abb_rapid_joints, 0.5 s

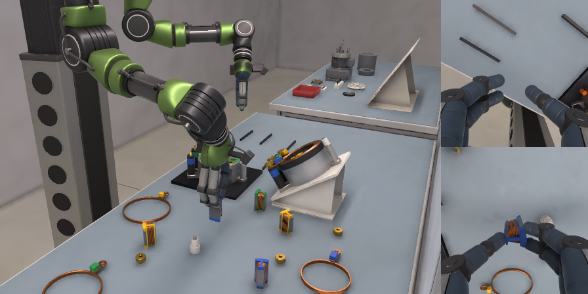R joints 25 -2 86 38 -93 75, 419 -307 905, -1 -1 -100, -21 -98 1, 20, tips 0 -19 145, 12 19 146, -12 19 146. L joints 22 -14 105 40 -96 83, 362 258 951, 0 0 -100, 22 -98 0, 26, tips 0 22 146, 12 -21 147, -12 -21 147. Torso joints 841. Base. Camera 623 -1099 1365, -22 90 -38, 97 24 0
T_ROB_R: MoveAbsJ [25.3,-2.3,85.6,38.1,-93.3,75.5], vmax, fine, tool0;
T_ROB_R: g_MoveTo 20.4;
T_ROB_R: Set_thumb [0.0,-18.8,144.6];
T_ROB_R: Set_index [11.5,18.7,146.5];
T_ROB_R: Set_middle [-11.5,18.6,146.5];
T_ROB_L: MoveAbsJ [22.0,-14.4,104.7,39.8,-96.3,83.0], vmax, fine, tool0;
T_ROB_L: g_MoveTo 25.8;
T_ROB_L: Set_thumb [0.0,22.1,145.5];
T_ROB_L: Set_index [11.5,-20.8,146.7];
T_ROB_L: Set_middle [-11.5,-20.6,146.6];
Set_torso [841.3];
Set_base [0.0,0.0,0.0];

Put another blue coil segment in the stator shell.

T_ROB_R: MoveAbsJ [0.7,-15.7,102.3,39.9,-79.0,97.7], vmax, fine, tool0;
T_ROB_R: g_MoveTo 5.6;
T_ROB_R: Set_thumb [0.0,1.7,135.7];
T_ROB_R: Set_index [11.5,1.8,140.4];
T_ROB_R: Set_middle [-11.5,1.7,140.5];
T_ROB_L: MoveAbsJ [22.0,-14.3,104.6,39.8,-96.3,83.0], vmax, fine, tool0;
T_ROB_L: g_MoveTo 25.7;
T_ROB_L: Set_index [11.5,-20.9,147.1];
T_ROB_L: Set_middle [-11.5,-20.7,147.2];
Set_base [0.1,0.0,0.0];
